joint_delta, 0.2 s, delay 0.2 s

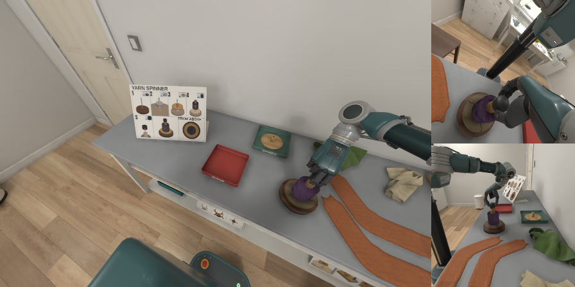R joints 96 39 -106 77 126 -102 -130, 499 -182 177, 0 1 -100, -97 24 0, 29, tips 15 24 124, 24 69 125, 6 69 125, -10 42 56, -22 42 51. Torso joints 690. Base. Camera 126 30 630, 60 29 -75, 43 -90 0

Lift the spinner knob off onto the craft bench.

R503470498501453446397485t501516496i499494499m500491498r500500500l501499501 B500500500
